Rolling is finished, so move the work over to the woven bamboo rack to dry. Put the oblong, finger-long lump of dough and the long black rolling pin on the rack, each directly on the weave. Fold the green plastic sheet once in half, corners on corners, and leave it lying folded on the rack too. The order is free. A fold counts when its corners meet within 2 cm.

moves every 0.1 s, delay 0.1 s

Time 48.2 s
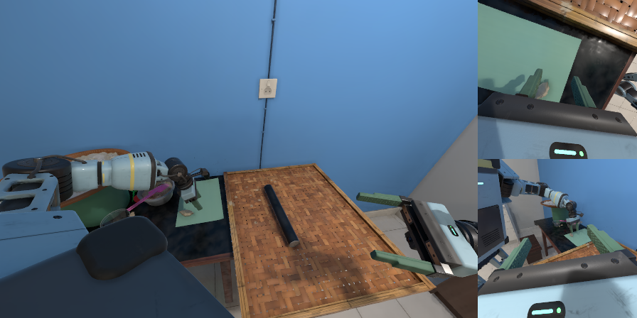C533 R562575302405507530528480594110e604605217 L453645374525596509524503403058e387564320

L461500503499517502500
L462500503499516501500
L469501502499514501500
L479500502500510501503
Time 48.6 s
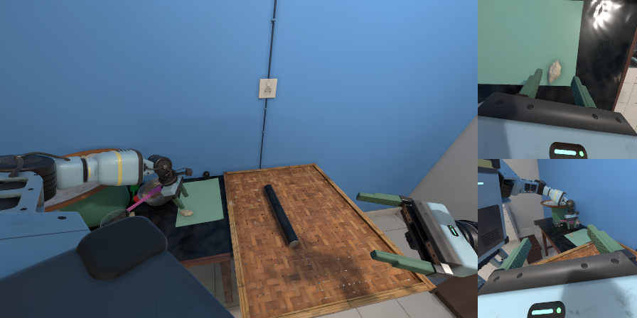C533 R562575302405507530528480594110e604605217 L438645375525597501501501400058e383560317

L490500500500505501500
L497500500500501501496
hold
hold
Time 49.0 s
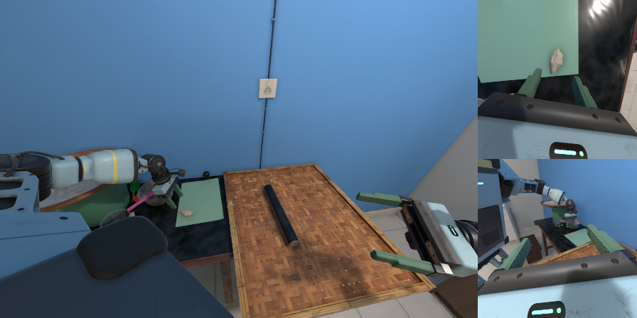C533 R562575302405507530528480594110e604605217 L431645376524597498489500401057e382559316

L500500500
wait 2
L503510501
L506520501
L509526501499501499500
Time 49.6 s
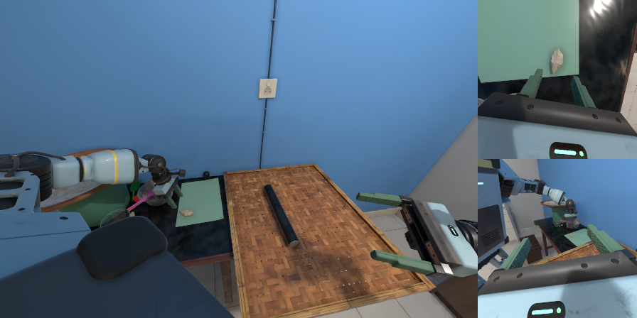C533 R562575302405507530528480594110e604605217 L431647376523597498489500401057e383560317

L509528502
L508526501
L506522499e508509505
L506518500e508506506
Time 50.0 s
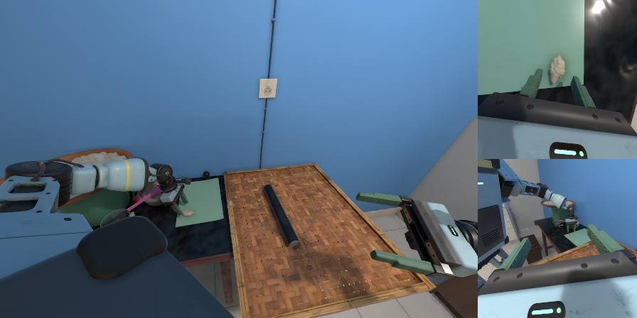C533 R562575302405507530528480594110e604605217 L435658376524597496488499401057e387567320

L505515500e507507504
L503509499
hold
hold
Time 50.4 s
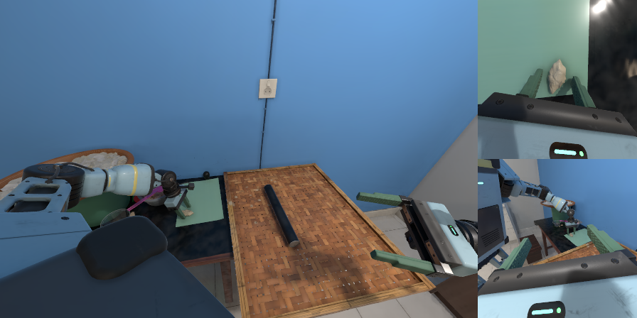C533 R563575303405507530528480594110e604604217 L437665376524597497488500401057e390570322

hold
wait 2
L500501501
L500502501
L500503500
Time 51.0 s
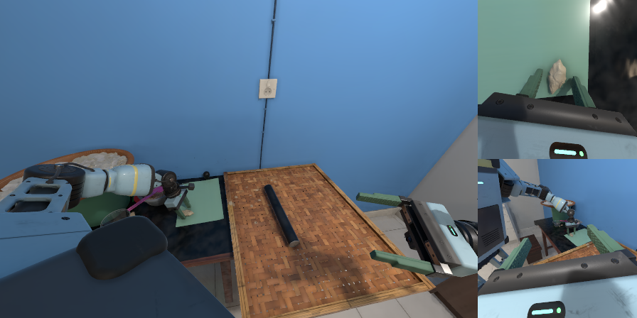C533 R563575303405507530528480594110e604605217 L437665376524597497488500401057e391570322

L500504500
L500504500
L500504500
L500500500
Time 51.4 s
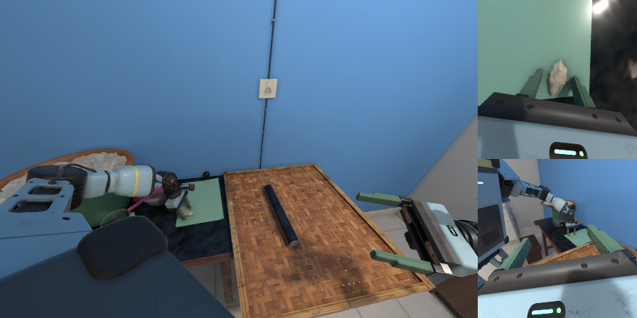C533 R563575303405507530528480594110e604605217 L437667377524597497488500401057e391571322

hold
hold
hold
hold
hold
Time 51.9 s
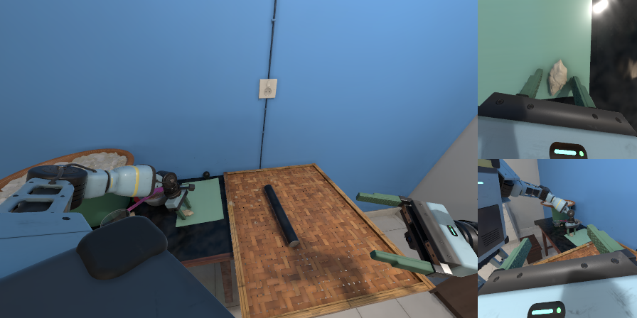C533 R563575303405507530528480594110e604605217 L437667377524597497488500401057e391571322

L500500500500500500497
L500500500501499501509
L500500500501499501497
L500500500500500500500
L500500500500500499497
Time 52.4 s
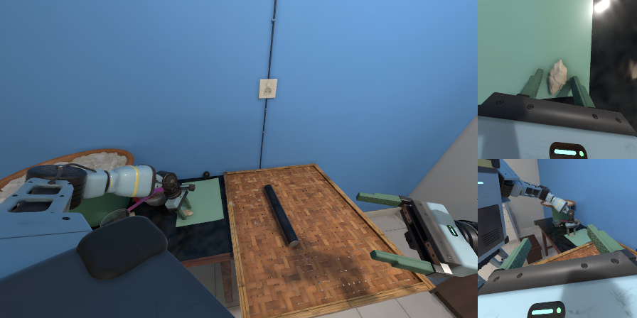C533 R563575303405507530528480594110e604605217 L437667377523597498489500401050e391571322

hold
L500500500500500500497
hold
L500500500500500500497
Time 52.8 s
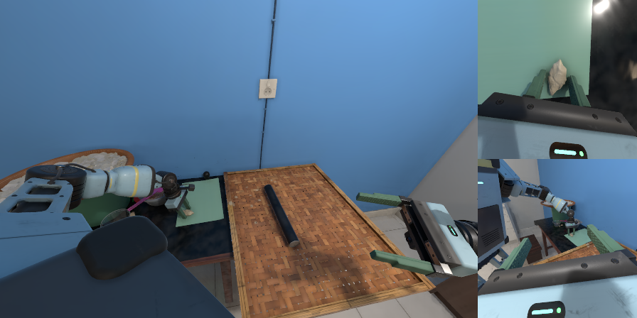C533 R563575303405507530528480594110e604605217 L437667377524597498489500401044e391571322

hold
L500500500500500500497
hold
L500500500500500500497
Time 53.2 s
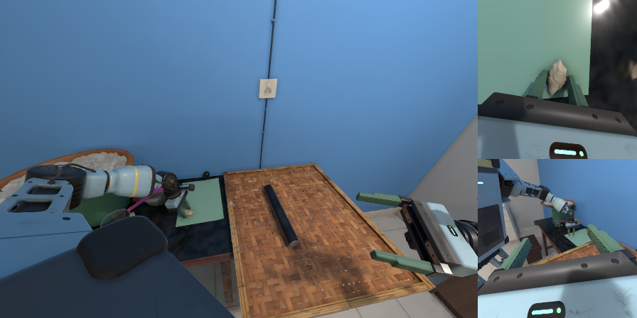C533 R563575303405507530528480594110e604605217 L437667377524597498489500401038e391571322

hold
L500500500500500500497
hold
L500500500500500500497
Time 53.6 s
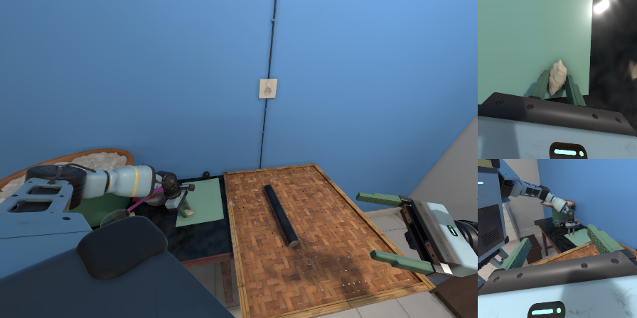C533 R563575303405507530528480594110e604605217 L437667377524597498489500401032e391571322

hold
hold
L500500500500500500497
hold
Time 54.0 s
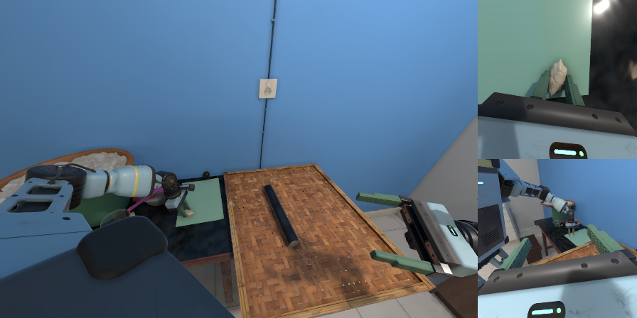C533 R563575303405507530528480594110e604605217 L437667377524597498489500401030e391571322

hold
L505489503500497500500
L513477507500492500500
L524471512500488499500
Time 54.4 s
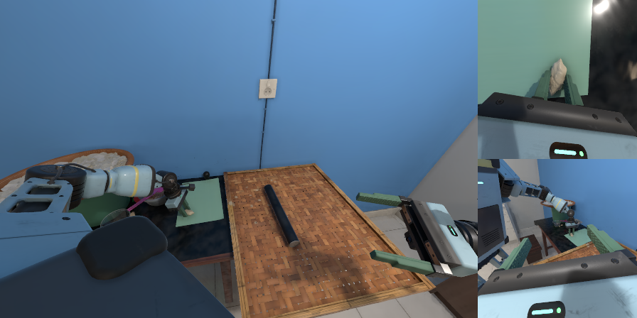C533 R563575303405507530528480594110e604605217 L438665377524597498491500400027e391570322

L533472515499485499500
L540480519500484499500
L544490522500485499497
L546496522500485499496
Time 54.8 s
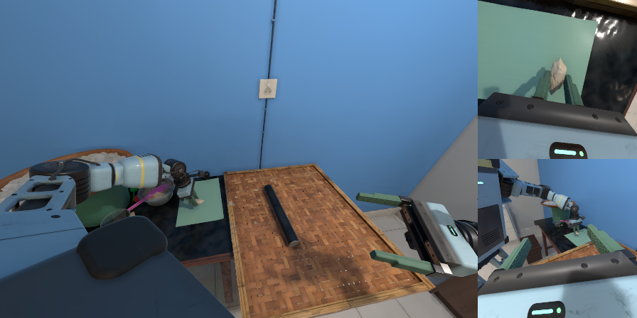C533 R563575303405507530528480594110e604605217 L451653384525597503512500401027e394570325

L547498523500485499509
L546499522501486499497
L546500522501486500500
L545500522500486500500
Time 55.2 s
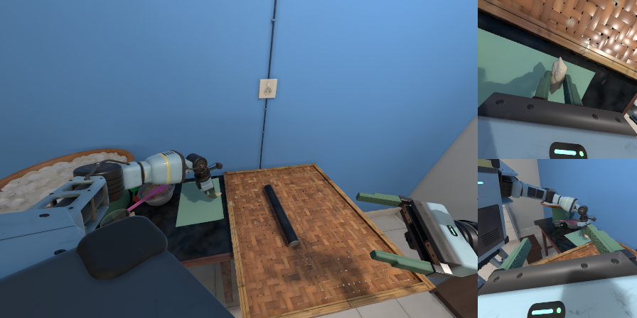C533 R563575303405507530528480594110e604605217 L472652394525596509534500406021e410576333

L546499522500486499500e548505513
L545500522501486499500e551502510
L543502522501486500500e555503506
L533509517501489500500
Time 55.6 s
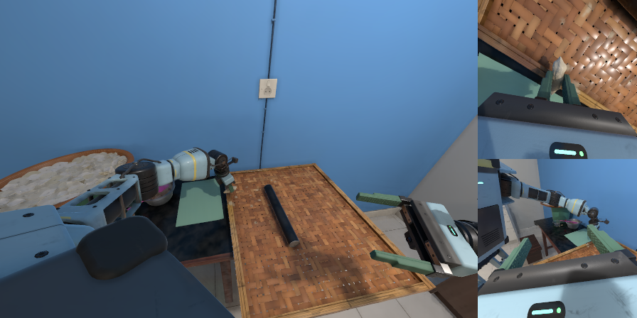C533 R563575303405507530528480594110e604605217 L492652403523596514554499416020e432579338

L522517511501493500500
L510520506
L502519502
L499513501
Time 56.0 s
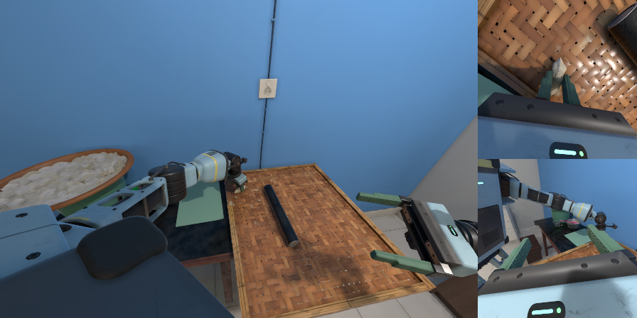C533 R563575303405507530528480594110e604605217 L503658409521596517563499423020e450582338

L500504500
hold
hold
L500500500500499500524
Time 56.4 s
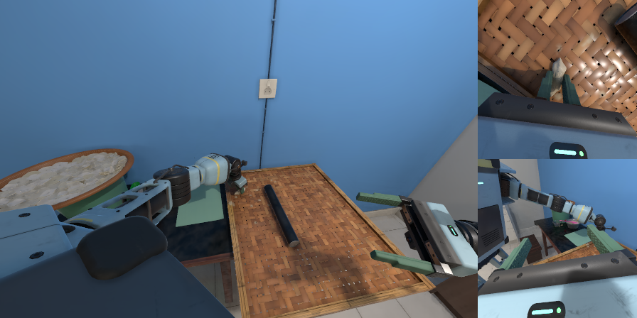C533 R563575303405507530528480594110e604605217 L503661409521596517563500422020e452584337

hold
hold
hold
L500498500
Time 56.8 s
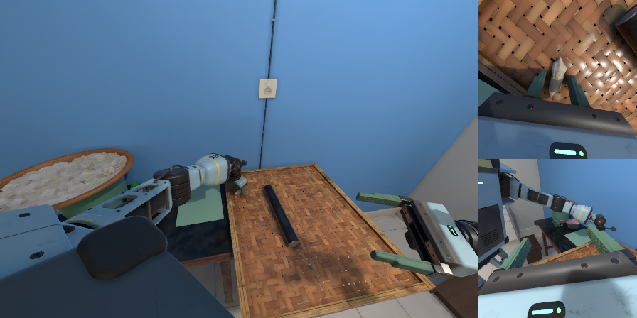C533 R563575303405507530528480594110e604605217 L503661409521596517564500423044e452584337

L497487498
L494474495500500499500
L493467491499500498500
L496468488497498495500
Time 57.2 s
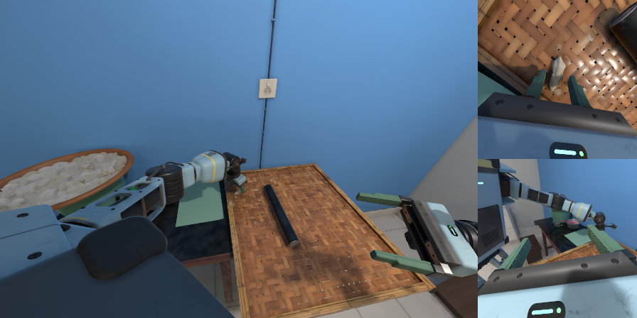C533 R562575302405507530528480594110e604605217 L502657408521596517564500423044e445581338

L502479488495496490500
L506491489494495486500
L508498489493494484500
L509498489493493484500
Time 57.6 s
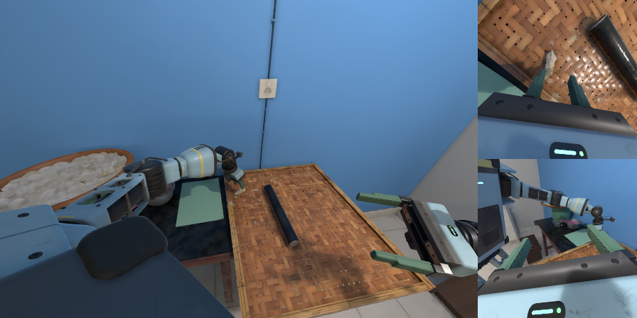C533 R563575303405507530528480594110e604605217 L501646403531594514566489426044e433579339

L507498489493493485500
L506496490493492485500
L504495492493491485500
L503494494492490486500
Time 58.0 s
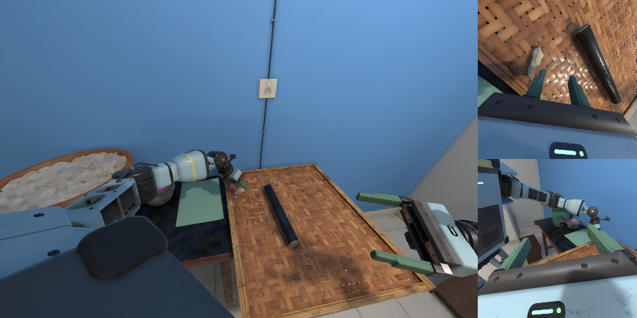C533 R563575303405507530528480594110e604605217 L505645398553584509569463438044e426582336

L502493495492490486500
L501493496493490486500
L499493496493489487500
L497492497492489488500
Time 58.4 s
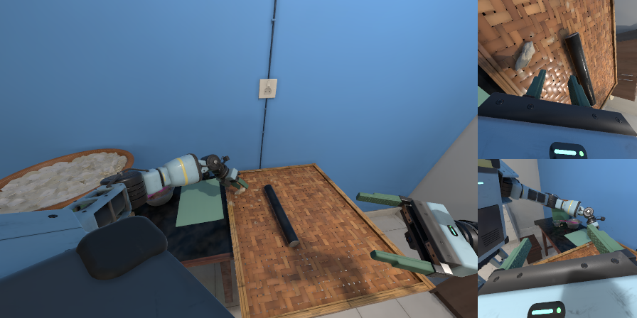C533 R563575303405507530528480594110e604605217 L506642396569572510567442454044e419585333

L495492499492489488500
L494493500492488489500
L493493501492487490500
L492493502492487490500
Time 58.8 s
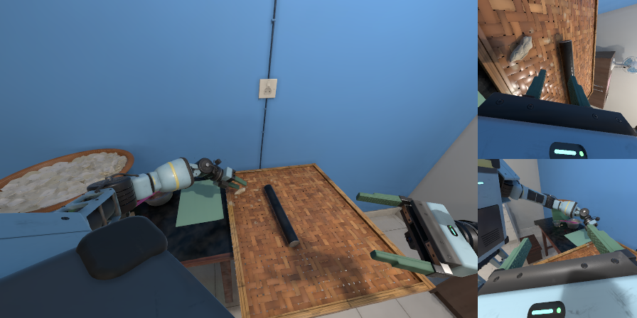C533 R563575303405507530528480594110e604605217 L504638395578560515562426474044e412587330

L491494502492487490500
L489494503492487491500
L487496504491486492500
L484497504491486493500
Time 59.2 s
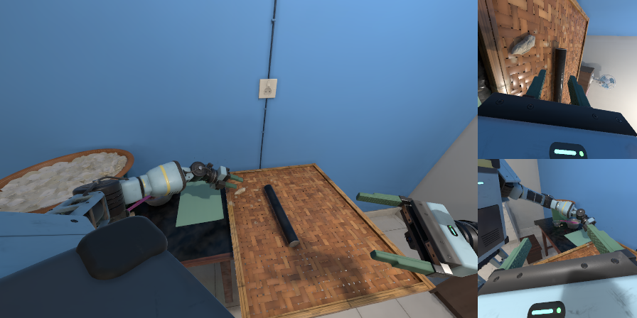C533 R563575303405507530528480594110e604605217 L501636396582552523555417493044e406587326

L484498503491486493500
L483499504491486493500
L482500504491486494500
L482501503491485494500
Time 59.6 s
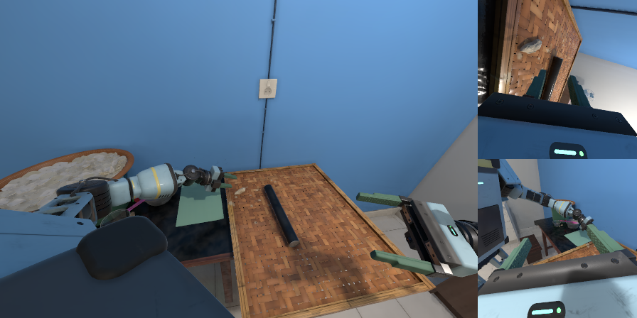C533 R563575303405507530528480594110e604605217 L493635398581547536543412519044e399584323

L479503502490485495500
L477504502490485496500
L477504502490485497500
L478506500490486497500
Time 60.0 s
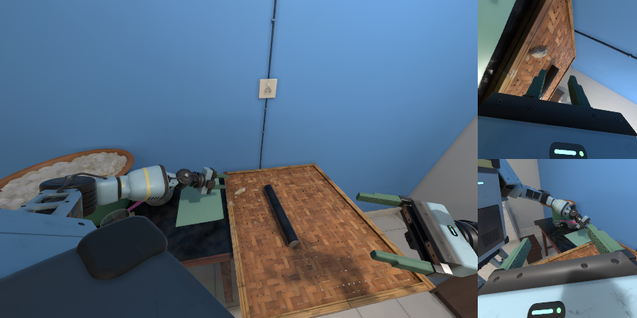C533 R563575303405507530528480594110e604605217 L484635399575547547529413541044e394578322

L480506500491487497500
L482506498492489497500
L482506499493489498500
L480509496492489499500
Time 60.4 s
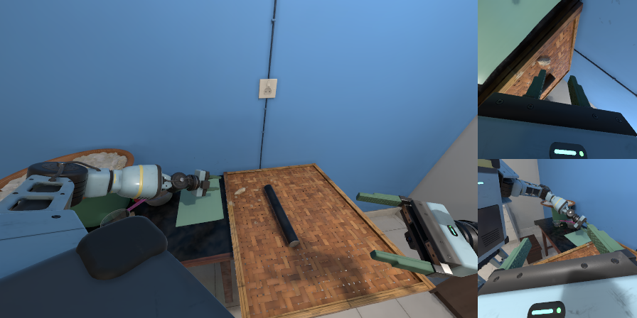C533 R563575303405507530528480594110e604605217 L475638399567551554515419557044e391569323

L478509496491489500500
L476511493490488500500
L474512492489487500500
L473514490488486501500
